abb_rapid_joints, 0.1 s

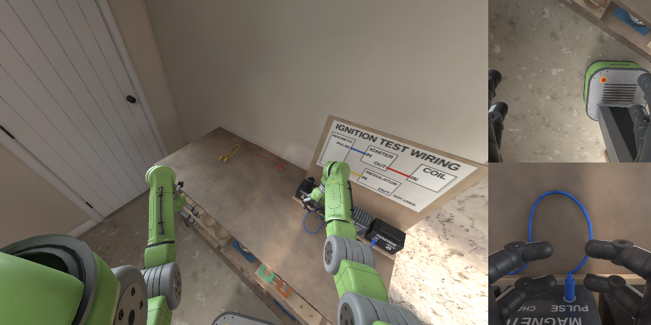R joints 4 31 19 49 133 135 64, 595 -217 63, -13 7 -99, 47 88 0, 26, tips 18 -21 130, 18 21 131, -18 21 131, -18 -21 131. L joints 26 -24 74 59 54 -140 118, 430 365 108, 0 0 -100, 0 -100 0, 126, tips 18 74 147, 18 -74 147, -18 -74 147, -18 74 147. Torso joints 792. Base. Head 12 44. Camera 116 17 793, 71 15 -69, 20 -98 0
T_ROB_R: MoveAbsJ [3.9,30.8,18.9,49.2,133.3,135.0,64.3], vmax, fine, tool0;
T_ROB_R: g_MoveTo 26.3;
T_ROB_R: Set_thumb [18.4,-21.2,130.3];
T_ROB_R: Set_index [18.4,21.0,130.6];
T_ROB_R: Set_middle [-18.4,20.7,130.8];
T_ROB_R: Set_ring [-18.4,-20.7,130.8];
T_ROB_L: MoveAbsJ [25.8,-23.7,74.1,58.8,54.2,-140.3,118.4], vmax, fine, tool0;
T_ROB_L: g_MoveTo 126.1;
T_ROB_L: Set_thumb [18.4,74.0,146.6];
T_ROB_L: Set_index [18.4,-74.1,146.5];
T_ROB_L: Set_middle [-18.4,-74.1,146.5];
T_ROB_L: Set_ring [-18.4,74.1,146.5];
Set_torso [791.7];
Set_base [0.0,0.0,0.0];
Set_head [11.7,43.7];

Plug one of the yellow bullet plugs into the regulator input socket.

T_ROB_R: MoveAbsJ [2.2,19.7,30.7,54.8,123.6,148.3,56.3], vmax, fine, tool0;
T_ROB_R: g_MoveTo 26.9;
T_ROB_R: Set_thumb [18.4,-21.5,130.2];
T_ROB_R: Set_index [18.4,21.5,130.6];
T_ROB_R: Set_middle [-18.4,21.1,130.8];
T_ROB_R: Set_ring [-18.4,-21.1,130.8];
Set_base [-0.1,0.1,0.0];
